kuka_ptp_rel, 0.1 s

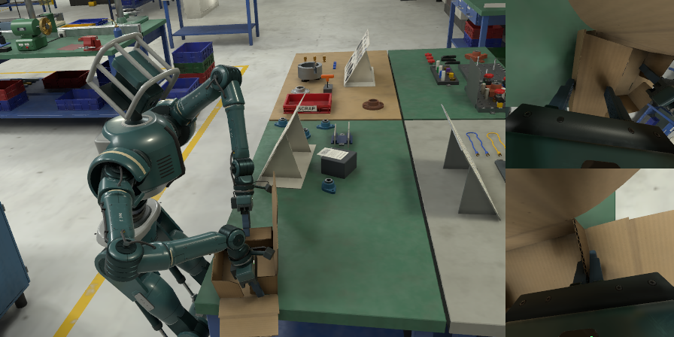R joints 68 64 -87 112 -117 64 -139, 459 -279 17, 30 6 -95, 20 -98 0, 2. L joints 130 -10 -145 109 -19 8 -122, 379 -70 81, 8 -40 -91, 19 -90 40, 57. Torso joints 365. Base. Camera 748 -1329 986, -23 86 -46, 97 21 -8

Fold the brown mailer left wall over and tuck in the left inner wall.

R: GRIP(0.0)
L: PTP_REL {A1 0.21, A2 -1.27, A3 0.16, A4 -1.51, A5 0.35, A6 1.97, A7 0.69}
L: GRIP(56.4)
